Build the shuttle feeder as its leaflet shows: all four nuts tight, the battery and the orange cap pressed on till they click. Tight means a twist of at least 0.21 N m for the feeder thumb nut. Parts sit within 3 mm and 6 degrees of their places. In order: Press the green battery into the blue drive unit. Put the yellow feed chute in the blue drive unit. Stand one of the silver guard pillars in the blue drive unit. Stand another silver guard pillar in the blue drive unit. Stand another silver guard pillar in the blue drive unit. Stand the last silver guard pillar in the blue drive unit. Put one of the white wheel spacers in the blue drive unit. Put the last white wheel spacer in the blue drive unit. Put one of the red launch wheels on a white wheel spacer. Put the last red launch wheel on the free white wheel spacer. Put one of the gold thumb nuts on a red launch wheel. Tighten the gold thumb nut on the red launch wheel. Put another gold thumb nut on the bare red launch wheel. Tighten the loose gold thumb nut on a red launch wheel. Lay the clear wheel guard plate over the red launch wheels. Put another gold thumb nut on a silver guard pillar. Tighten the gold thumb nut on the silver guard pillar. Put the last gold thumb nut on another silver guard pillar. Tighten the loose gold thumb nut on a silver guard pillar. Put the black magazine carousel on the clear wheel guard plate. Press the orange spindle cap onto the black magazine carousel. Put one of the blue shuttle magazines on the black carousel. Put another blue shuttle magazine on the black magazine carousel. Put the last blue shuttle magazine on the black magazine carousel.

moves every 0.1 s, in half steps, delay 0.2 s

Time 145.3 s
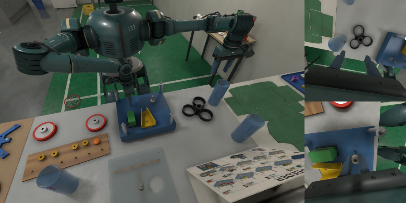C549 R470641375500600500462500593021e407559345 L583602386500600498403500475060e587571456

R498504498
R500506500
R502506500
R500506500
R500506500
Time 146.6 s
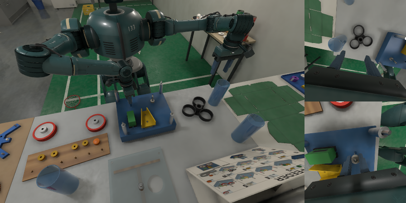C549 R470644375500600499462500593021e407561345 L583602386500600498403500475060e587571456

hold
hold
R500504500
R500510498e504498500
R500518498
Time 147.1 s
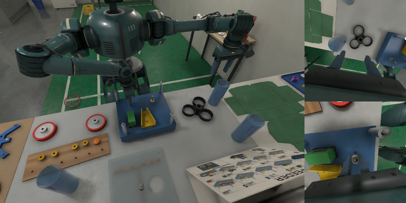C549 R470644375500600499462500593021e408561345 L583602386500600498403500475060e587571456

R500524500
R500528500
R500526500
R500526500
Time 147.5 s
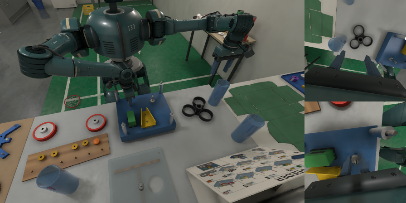C549 R470647375500600500462500593021e409562345 L583602386500600498403500475060e587571456

R500524498
R500518498
R500510500
R500504500
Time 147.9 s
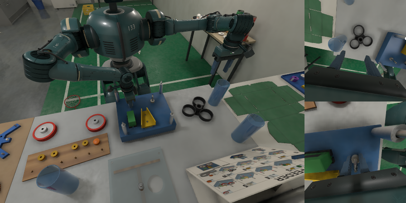C549 R470653375500600500462500593021e410566344 L583602386500600498403500475060e587571456

hold
hold
R500500500500500500531
hold
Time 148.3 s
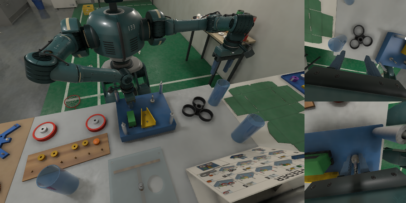C549 R470654375500600499462500593021e410567344 L583602386500600498403500475060e587571456

hold
hold
hold
hold
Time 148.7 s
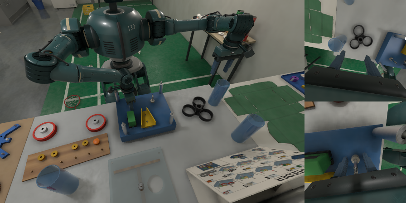C549 R470654375500600499462500593049e410567344 L583602386500600498403500475060e587571456

R500494500
R500482500
R500466500
R498452500
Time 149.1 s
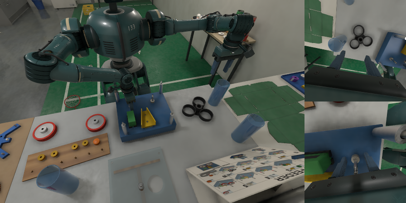C549 R470653375500600499462500593052e410566344 L583602386500600498403500475060e587571456

R498442500
R500434498
R502430498
R500428500e482456513
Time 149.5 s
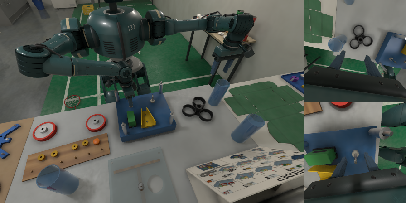C549 R470643375500600499462501593052e408561345 L583602386500600498403500475060e587571456

R488432496
R470444489
R447462478
R425482467
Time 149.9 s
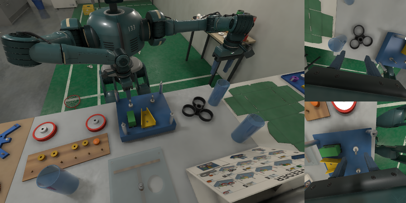C549 R468628374500600499462501593052e403553347 L583602386500600498403500475060e587571456

R408494462
R403498464e385512526
R404504462e389518534
R406512460e393528538
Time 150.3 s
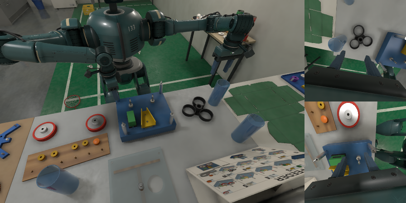C549 R452624367500600500462500593052e384553349 L583602386500600498403500475060e587571456

R410528459e403538540
R418544461e419542539
R433554471e437542534
R447554480e455536528
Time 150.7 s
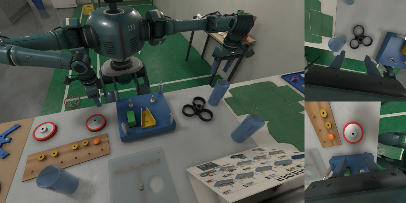C549 R433628359500600500462500593052e361558357 L583601386500600498403500475060e587571456

R459556488e471530517
R472560491
R484562493
R496562496
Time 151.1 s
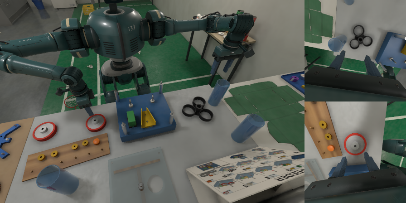C549 R422640355500600500462500593052e350566363 L583601386500600498403500475060e587571456

R500556500
R500550500
R500542500
R500536500
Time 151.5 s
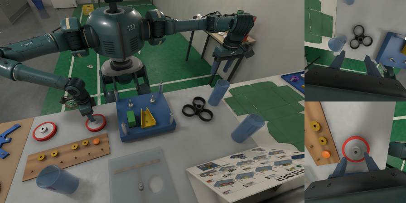C549 R421653354500600500462500593052e351571362 L583602386500600498403500475060e587570456

R500532500
R500528500e500520498
R500524500e502520498
R500524498
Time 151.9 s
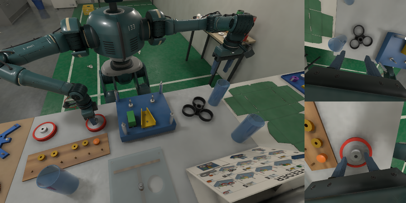C549 R421660354500600500462500593052e353575360 L583602386500600498403500475060e587570456

R500518498
R498514500
R500506502
hold
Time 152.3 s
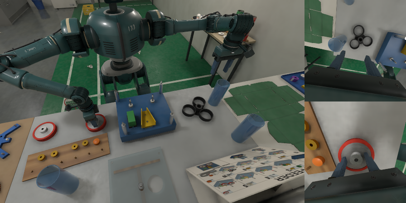C549 R421665354500600499462500593052e353578359 L583602386500600498403500475060e587571456

hold
R500500500
hold
R500500500500500500460
R500500500500500500460
R500500500500500500460
